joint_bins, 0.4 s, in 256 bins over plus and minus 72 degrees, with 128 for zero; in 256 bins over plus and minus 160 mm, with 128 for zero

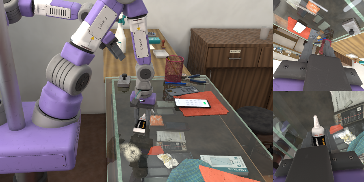R joints 33 14 -43 141 22 10 -77, 112 -435 14, 0 0 -100, -29 -96 0, 34. L joints -25 65 57 87 -69 49 -144, 312 -354 220, 9 -56 -82, 91 38 -16, 32. Torso joints 323. Camera -813 -292 627, 88 -11 -45, -11 -99 3

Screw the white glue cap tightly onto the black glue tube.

128 128 128 128 129 128 128 153 128 128 128 128 128 128 128 86 128
